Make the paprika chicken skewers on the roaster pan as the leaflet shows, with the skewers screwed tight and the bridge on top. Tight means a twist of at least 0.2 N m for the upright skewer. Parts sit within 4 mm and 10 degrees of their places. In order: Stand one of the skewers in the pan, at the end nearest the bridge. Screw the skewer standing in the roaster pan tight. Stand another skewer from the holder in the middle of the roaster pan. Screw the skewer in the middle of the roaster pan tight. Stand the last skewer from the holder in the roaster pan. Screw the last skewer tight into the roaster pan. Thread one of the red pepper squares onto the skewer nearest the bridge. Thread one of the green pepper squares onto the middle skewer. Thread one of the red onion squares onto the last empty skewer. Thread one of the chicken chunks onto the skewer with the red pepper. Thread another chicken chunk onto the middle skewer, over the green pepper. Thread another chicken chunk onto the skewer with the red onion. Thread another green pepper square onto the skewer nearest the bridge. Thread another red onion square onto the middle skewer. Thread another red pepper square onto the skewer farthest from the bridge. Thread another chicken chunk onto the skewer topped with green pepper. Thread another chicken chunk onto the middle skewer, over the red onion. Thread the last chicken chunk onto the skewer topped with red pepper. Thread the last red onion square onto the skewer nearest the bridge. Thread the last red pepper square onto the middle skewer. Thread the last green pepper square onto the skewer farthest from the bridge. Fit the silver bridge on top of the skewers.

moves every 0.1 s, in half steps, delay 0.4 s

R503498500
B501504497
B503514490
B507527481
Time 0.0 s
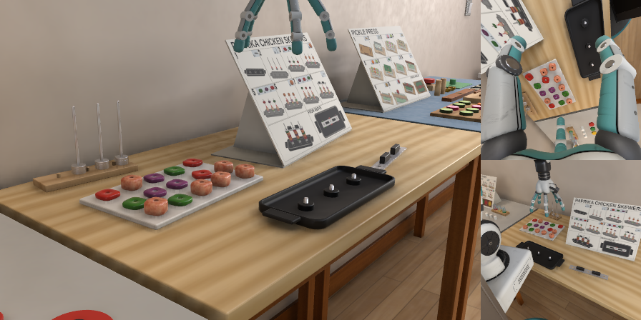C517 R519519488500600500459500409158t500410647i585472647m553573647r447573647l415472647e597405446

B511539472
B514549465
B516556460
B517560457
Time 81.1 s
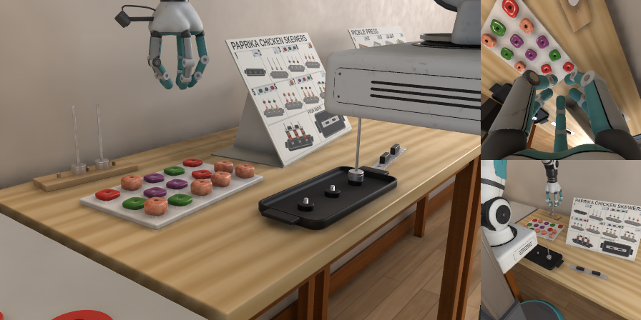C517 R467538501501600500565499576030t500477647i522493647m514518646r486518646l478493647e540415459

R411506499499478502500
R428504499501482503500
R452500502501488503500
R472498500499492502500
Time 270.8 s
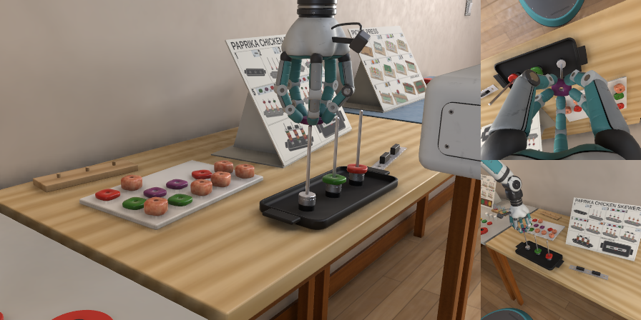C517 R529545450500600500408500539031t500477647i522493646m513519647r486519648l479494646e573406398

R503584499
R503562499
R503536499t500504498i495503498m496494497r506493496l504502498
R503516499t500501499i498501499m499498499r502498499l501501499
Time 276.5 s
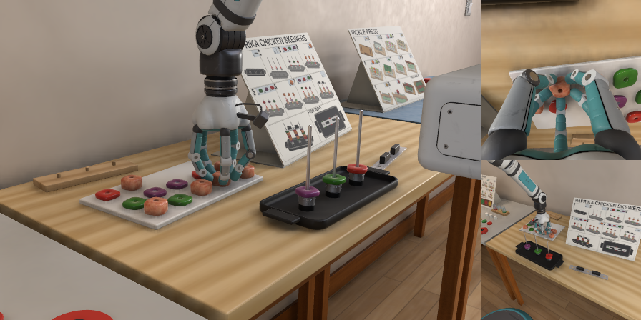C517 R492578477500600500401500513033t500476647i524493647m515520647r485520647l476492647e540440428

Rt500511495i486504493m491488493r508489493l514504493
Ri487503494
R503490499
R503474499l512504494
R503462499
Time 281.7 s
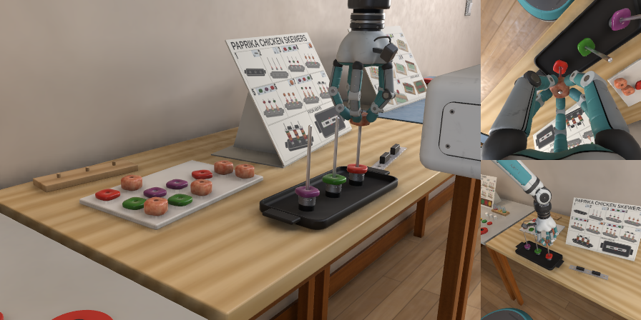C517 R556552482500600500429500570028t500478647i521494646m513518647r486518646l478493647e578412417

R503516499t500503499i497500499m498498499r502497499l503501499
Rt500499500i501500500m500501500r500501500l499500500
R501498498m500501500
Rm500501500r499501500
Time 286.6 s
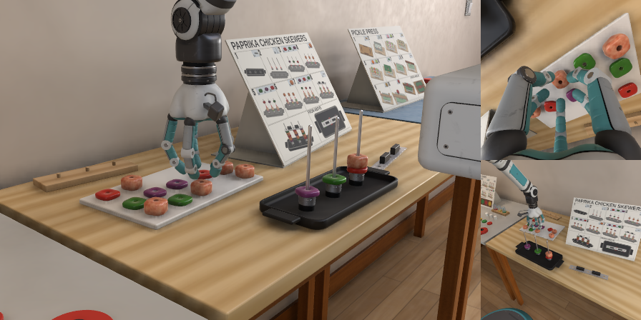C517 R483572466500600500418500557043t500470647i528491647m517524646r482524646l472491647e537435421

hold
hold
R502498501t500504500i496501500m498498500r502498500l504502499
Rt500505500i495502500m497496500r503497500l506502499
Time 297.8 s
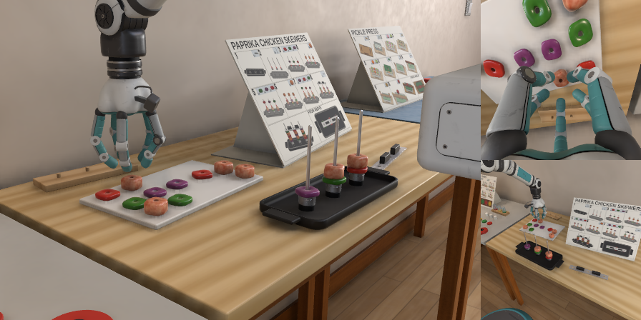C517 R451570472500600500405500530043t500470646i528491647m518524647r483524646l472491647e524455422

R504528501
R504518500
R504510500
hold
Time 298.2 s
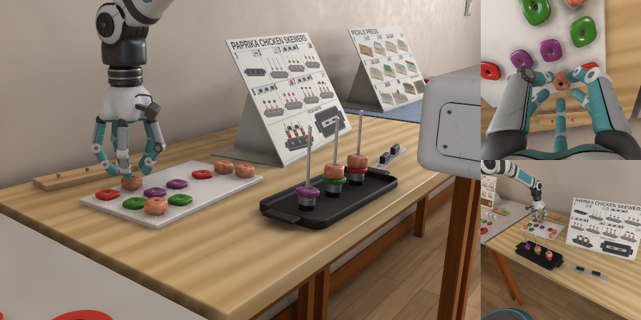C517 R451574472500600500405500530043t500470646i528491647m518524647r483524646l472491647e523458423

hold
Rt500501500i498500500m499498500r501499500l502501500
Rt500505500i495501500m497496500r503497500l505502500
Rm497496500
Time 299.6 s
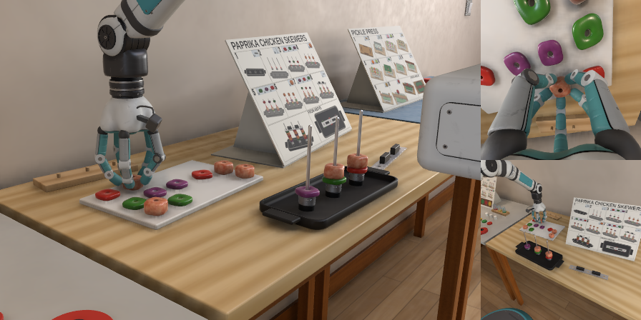C517 R451578472500600500405500530032t500476647i523492647m515520647r487518647l477493647e522461423

R502468501i487503494
R504460501m493489494
R504460501
R502474501
R503490499
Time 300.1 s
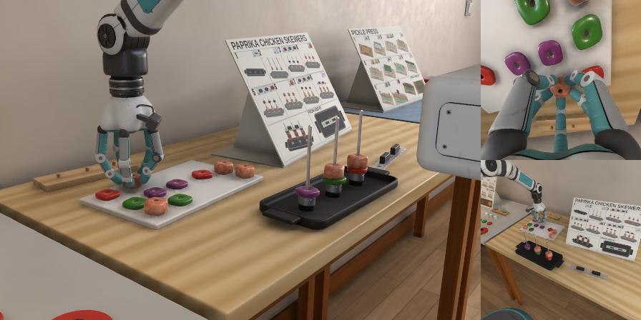C517 R451577472500600500405500530029t500478646i522494647m513519647r487518646l479493647e522460423

hold
hold
R518492496500502500500
R538484491
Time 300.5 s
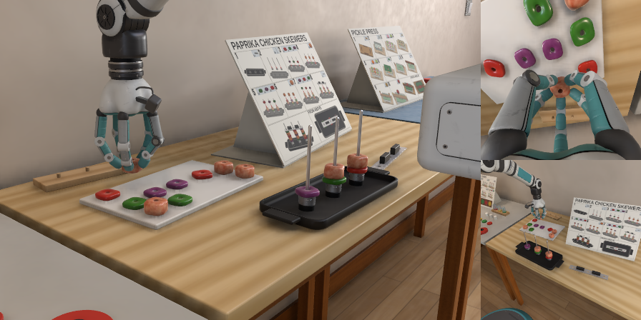C517 R451570472500600500405500530029t500478646i522493647m514519647r487518646l479493647e524455422

R564470483499504502500
R585460478499506502500
R597456474500508500500
R600456471501508498500
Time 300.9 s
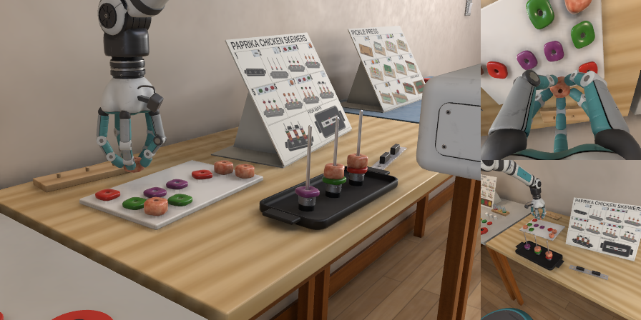C517 R454569471500600500405500531029t500478646i522493647m514519647r487518646l479493647e526451422

R600456471499508497500i487502494r507490494
R602456472498506499500
R602456474498506499500
R602456474498508499500
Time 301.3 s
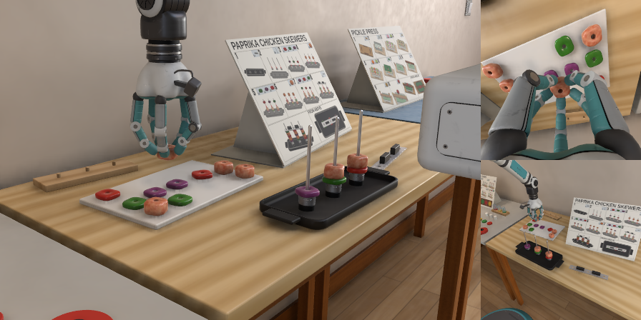C517 R471561467499600500406499535029t500478646i522493647m514519647r487518646l479493647e534437419

R600456471501508498500
R600456471501506498500
R600456473499506497500
R600458473498508499500
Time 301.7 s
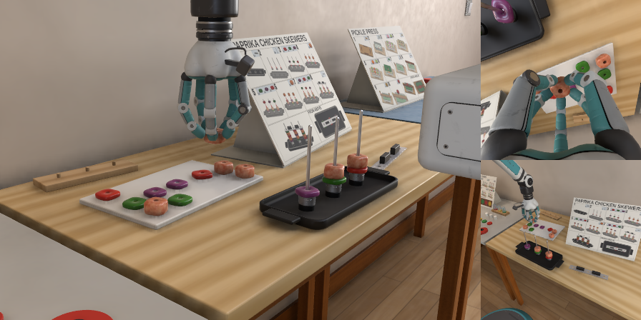C517 R492552461499600500408499540029t500478646i522493647m514519647r488518646l479493647e548422413

R590462476m491490494r506490494
R576466479499504497500
R552476485499504497500
R531486492
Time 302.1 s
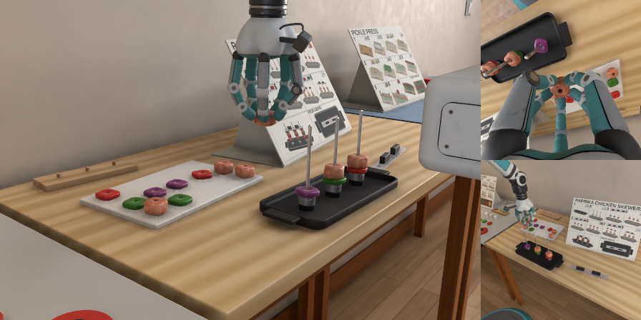C517 R513543454499600500411499545029t500478646i521493647m514518647r488518646l479493647e563410404

R516494497
hold
hold
hold
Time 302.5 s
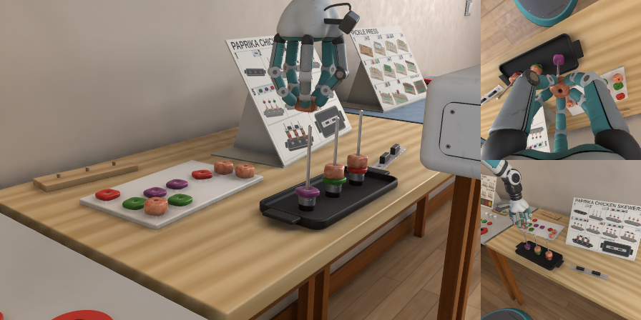C517 R528537450499600500412499548029t500478646i521493647m514519647r487518646l479493647e576404394

hold
hold
hold
R503512499
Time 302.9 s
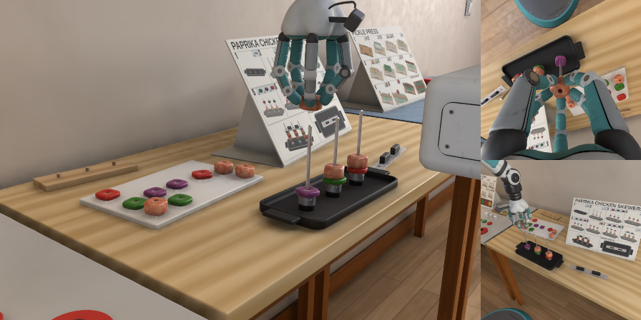C517 R528537450500600500412500548029t500478646i521493647m514519647r487518646l479493647e576404394

R503526499
R503530499
R502526501
R502528501
R503536499
R502556501
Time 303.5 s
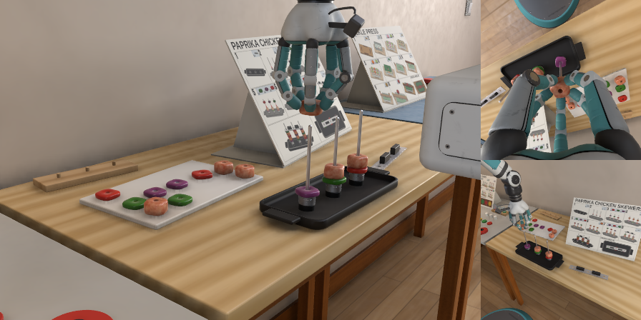C517 R529539450500600500412500548029t500478646i521493647m514519647r487518646l479493647e575405395

R502578501
R502590501i487501494m492491494r506489494l512505494
R503586499
R503564499502502501500
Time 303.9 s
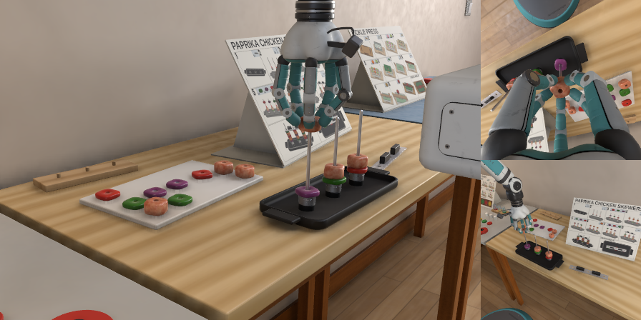C517 R529546450500600500412500548029t500478646i521493647m514519647r487518646l479493647e571406400

R503538499t500507497i490501496m494493496r504492496l510504495
R503516499t500502499i497500499m498498499r502497499l503501499
R503504499t500499500i501500500m500501500r500501500l499500500
hold
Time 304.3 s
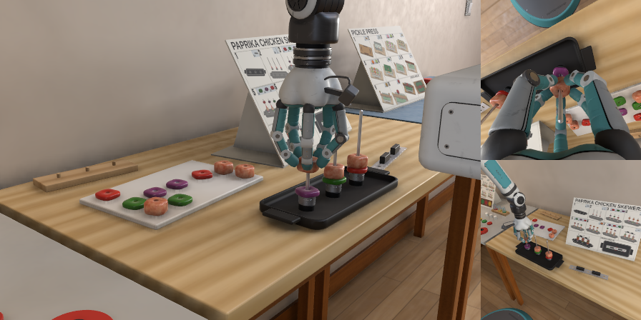C517 R528565450500600499412500548029t500477646i521493647m514518647r487517646l479493647e562414411

Rt500499500i501500500m500501500r499501500
Rm500500499l500500499
Rt500497499i503499499m502502499r498502499l498499499
Rt500495499i505498499m503504499r497504499l494498499
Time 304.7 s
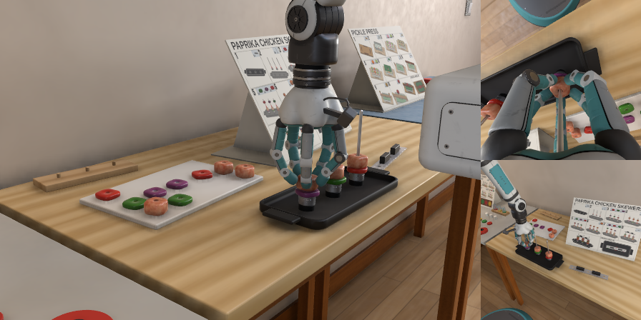C517 R528570450500600500413500548032t500476647i523492647m514520647r487519647l477492647e559417415

Rt500496500r497504500l493498500
Ri503499500l496499500
hold
hold
R503482499m499500500l501501500
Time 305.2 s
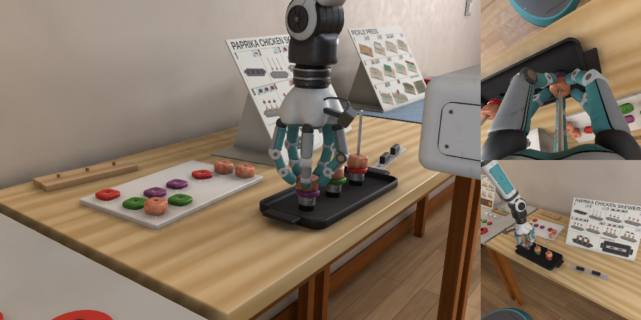C517 R528570450500600500413500548037t500473646i525492646m516522646r485520646l475492646e559417415

R503460499
R503428499
R502404501
R498390499
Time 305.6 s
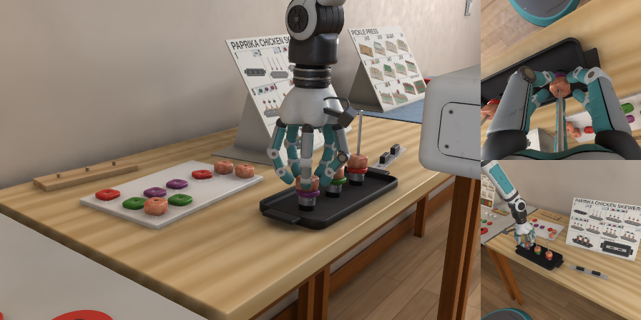C517 R528570450500600500413500548043t500471647i528491646m518524646r483523646l471490647e559417415

R487398500t500498500i502499500m501501500r499502500l498499500
R451446499498502499500
R415500498r499502500
R398536498498504499500
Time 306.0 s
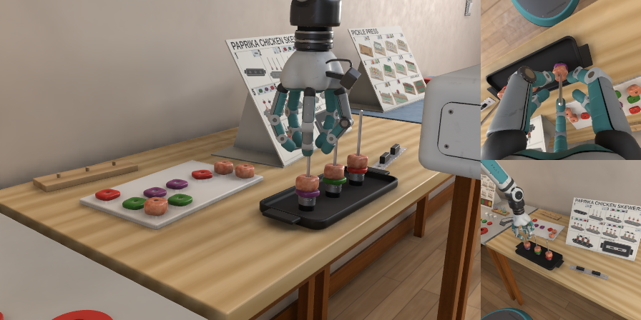C517 R528553450500600501413499548043t500471647i528491646m517524646r483523646l472491647e566410405

R397548500
R401554503
R404556507
R407558510501494503500
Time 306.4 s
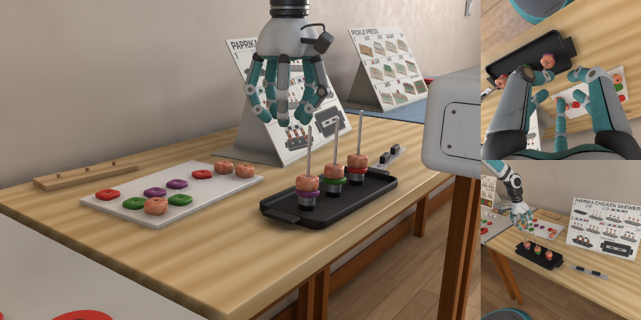C517 R513546450501600500413501550046t500469647i530490646m518525646r482525646l470490647e564409402

R410558513501488503500
R419554517501484503500
R432546515499486502500
R453532512499488502500
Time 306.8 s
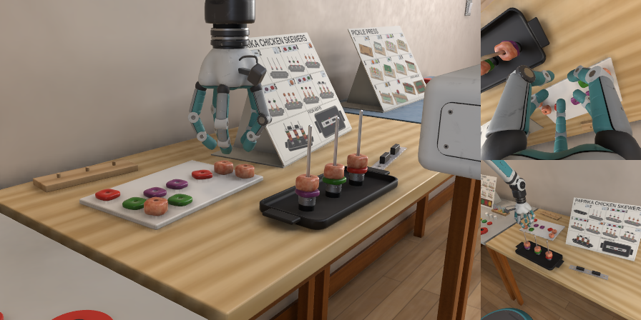C517 R494557451501600500414501550046t500469647i530490646m518525646r482525646l470490647e551417408

R472520507501492503500
R489508502
hold
hold
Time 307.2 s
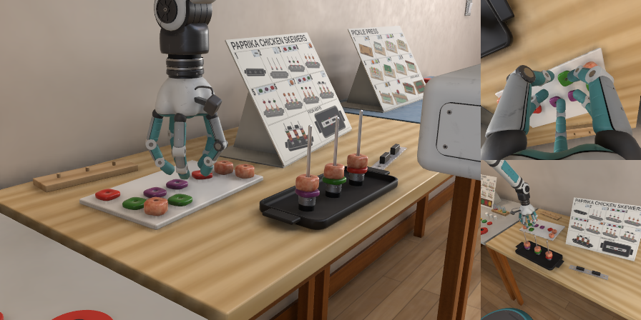C517 R477568454501600500409501541046t500469647i530490646m518525646r482525646l470490647e537430413

hold
hold
R502508501
R504520501
R504536501
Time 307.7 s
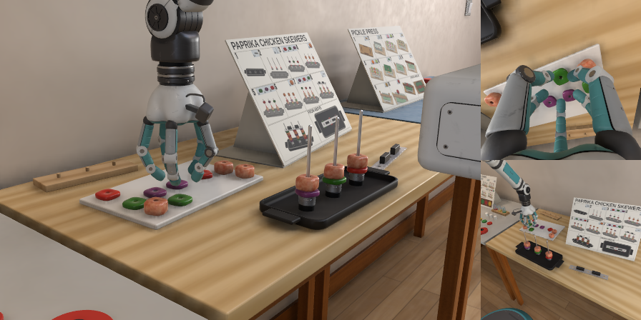C517 R475570454500600500408500539046t500469647i530490646m518525646r482525646l470490647e534434414

R504544501
R502536501
R502522501
R503510499
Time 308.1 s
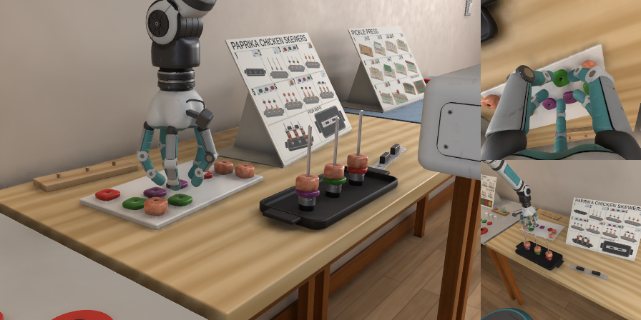C517 R475573454500600500408500539046t500469647i530490646m518525646r482525646l470490647e533435415

hold
hold
Rt500502500m500499500r500499500l502500500
Rt500505500i496501500m498497500r502496500l505502500
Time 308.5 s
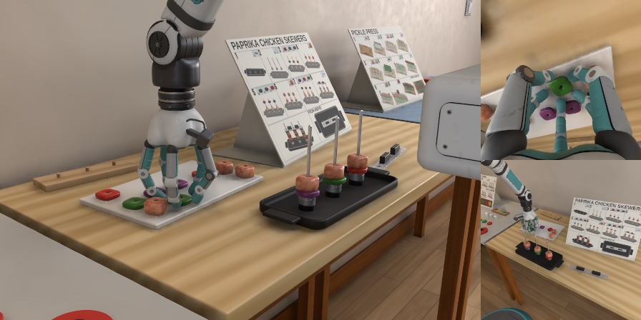C517 R475580455500600500408500539046t500469647i530490646m518525646r482525646l470490647e530440417

hold
Rt500505500m498497500r503497500l505502500
Rt500505500i496502500m498497500r503497500l505502500
Rt500505500i496502500m498497500r503497500l505501500
Rt500499500m500501500r503496500l505501500
Rt500502499i500500501m500499500r500499500l501500499
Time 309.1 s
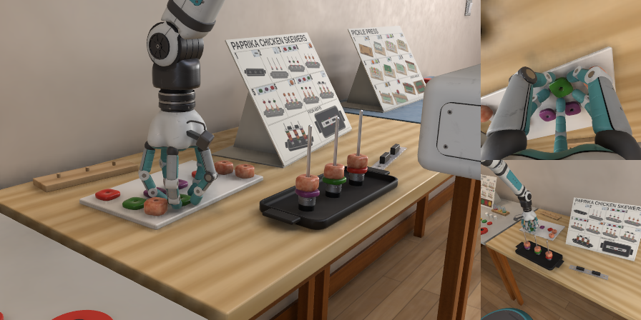C517 R475580454500600500408500539040t500473647i528491646m517523646r483523646l473491647e530440417

Rt500505498i496501498m497495498r503496498l505502497
Rt500508497i492502496m495492496r504494496l508503496
hold
hold
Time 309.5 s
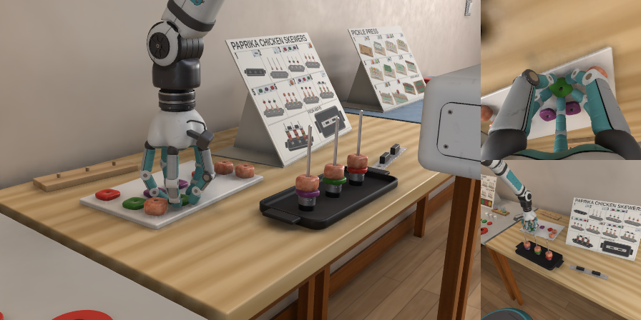C517 R475580454500600500408500539036t500475647i525492647m516522647r485521647l477493647e530440417

Rm496494497
R502494501
R502488501
R504476501
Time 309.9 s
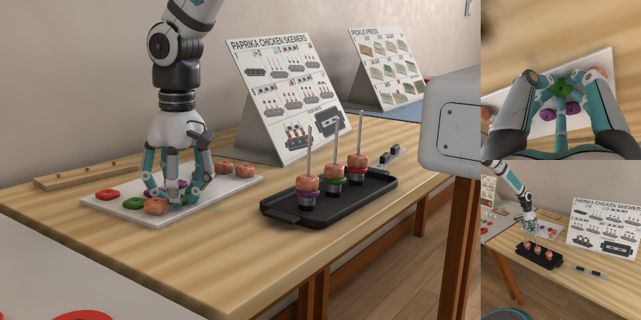C517 R475580454500600500408500539033t500477647i524492646m515521646r486520646l478493646e530440417

R504462501
R503454499
R503458499
R502472501
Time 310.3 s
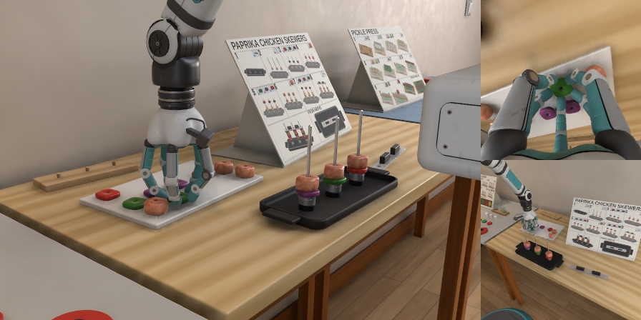C517 R475579454500600500408500539033t500477647i524492646m515521646r486520646l479493646e531440417

R504488501
R502496501
hold
hold
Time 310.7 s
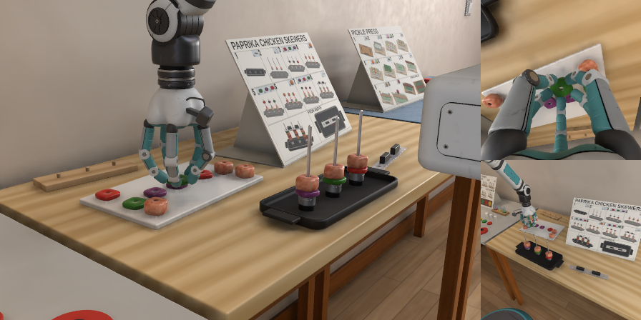C517 R475570454500600500408500539033t500477647i524492646m515521646r486520646l479493646e534435415

R515492506
R532486512
R558476522500498500500
R579468529
R590462534
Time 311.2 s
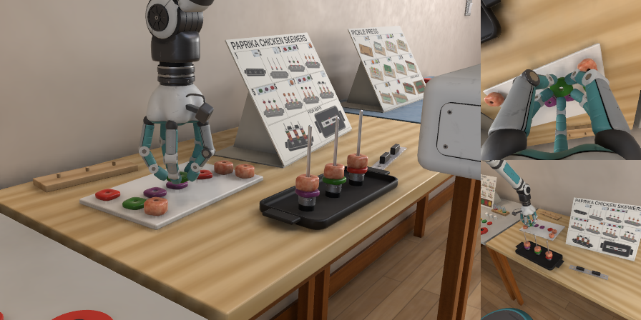C517 R475570454500600500408500539033t500477647i524492646m515521646r486520646l479493646e534434415

R594462535
R594462535
R594462535
R592460534
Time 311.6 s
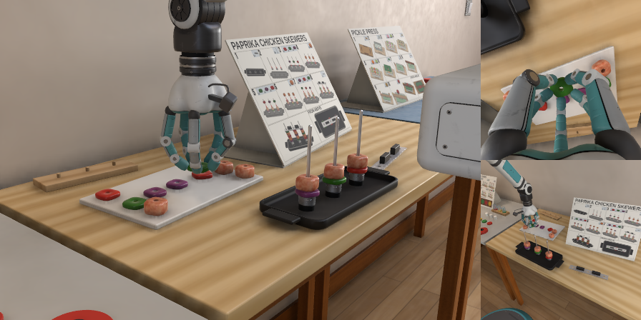C517 R485565459500600500407500538033t500477647i524492646m515521646r486520646l479493646e541428415

R593458532
R593458531501504498500
R593458531501508498500
R596460529500510500500
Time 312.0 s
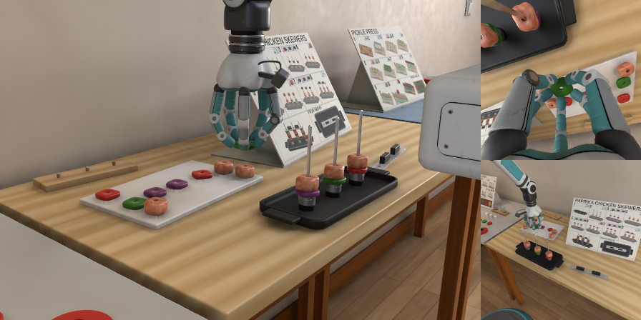C517 R508556467499600500407499538033t500477647i524492646m515521646r486520646l479493646e557418416

R596464527500512500500i493502497m497494498r502494498
R596466527499514497500
R595468527499516497500
R583472523501514498500
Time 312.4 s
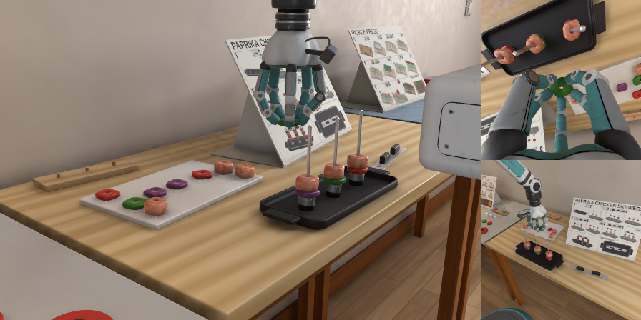C517 R525549473500600500409500541033t500477647i524492646m515521646r486520646l479493646e566413414

R570478518501512498500
R550484510501508498500
R530490507500506500500
R514494503
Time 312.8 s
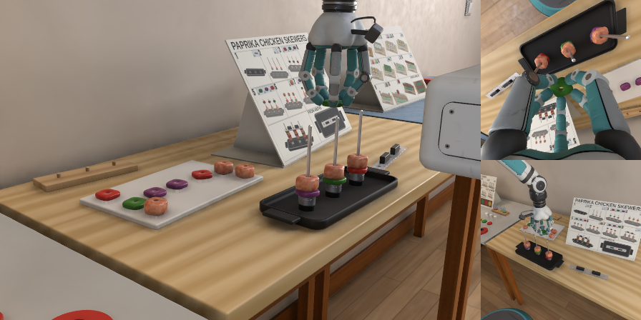C517 R548541480499600500414500551033t500477647i524492646m515521646r486520646l478493646e578409410

hold
R501498498501500498500
R501500498
hold
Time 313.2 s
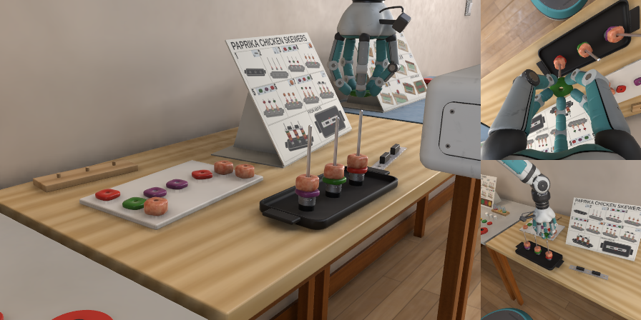C517 R556538482500600500417500555033t500477647i524492646m515521646r486520646l478493646e580408409

hold
hold
hold
hold
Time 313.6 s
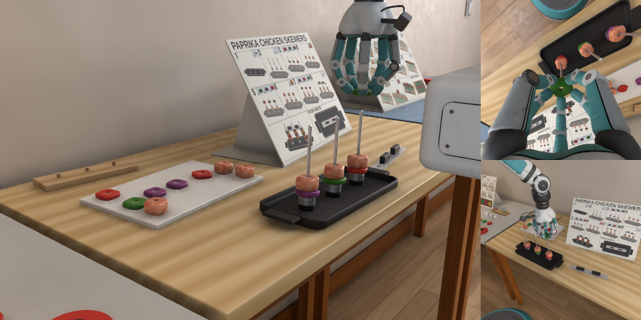C517 R557538482500600500417500556033t500477647i524492646m515521646r486520646l479493646e580408409

hold
R501500496
hold
R501498498
hold
R500500500
R501512498i493503497m497493497r503494497l506502497
R501524498
R503526499
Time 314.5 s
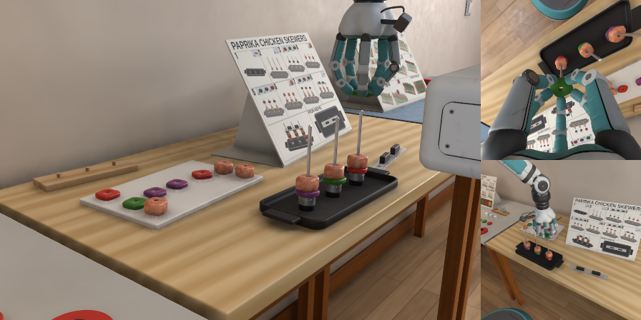C517 R557538482500600500417500556033t500477647i524492646m515521646r486520646l479493646e580408409

R502524501
R501524498
R501526498
R501542498
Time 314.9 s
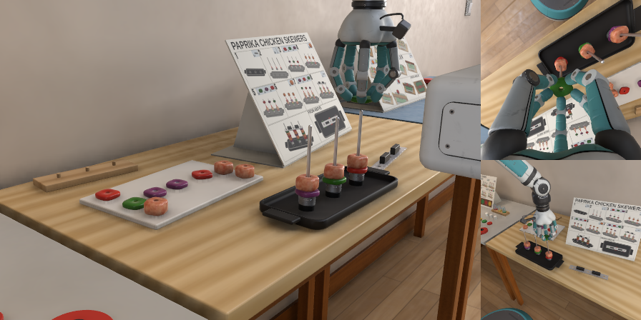C517 R557542482500600500417500556033t500477647i524493646m515521646r486520646l478493646e580409411

R503562499
R503574499
R503574499
R501556498
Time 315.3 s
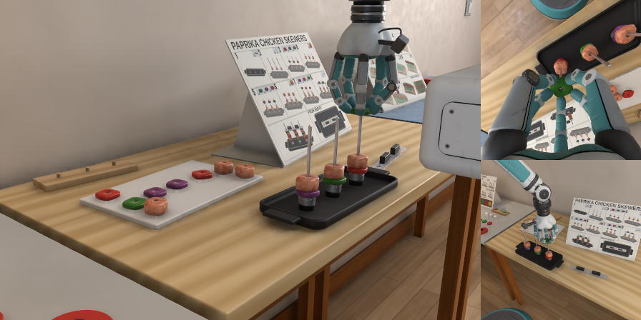C517 R556548482500600500417500556033t500477647i524493646m515521646r486520646l478493646e579411415

R501534498t500504498i494502497m498495498r502496498l505501498
R501514498t500501499i498501499m499498499r501498499l502500499
Rt500499500i501500500m500501500r500501500l499500500
hold
